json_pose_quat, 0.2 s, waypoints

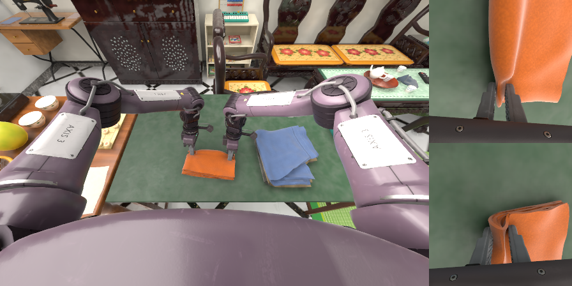R 453 -63 780, -32 4 -95, -94 9 32, 21. L 472 127 781, -32 3 -95, -94 8 33, 13. Base. Head 2 58. Camera 126 3 1417, 53 2 -85, 4 -100 0
{"right": {"position": [0.453, -0.063, 0.780], "rotation": [0.108, 0.663, -0.731, -0.123], "gripper": 0.021}, "left": {"position": [0.472, 0.127, 0.781], "rotation": [0.111, 0.666, -0.728, -0.122], "gripper": 0.013}, "base": [0.000, 0.000, 0.000], "head": [0.037, 1.004]}

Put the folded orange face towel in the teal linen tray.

{"right": {"position": [0.451, -0.064, 0.776], "rotation": [0.107, 0.664, -0.730, -0.122], "gripper": 0.017}, "left": {"position": [0.471, 0.127, 0.778], "rotation": [0.110, 0.666, -0.727, -0.121], "gripper": 0.009}, "head": [0.038, 1.004]}
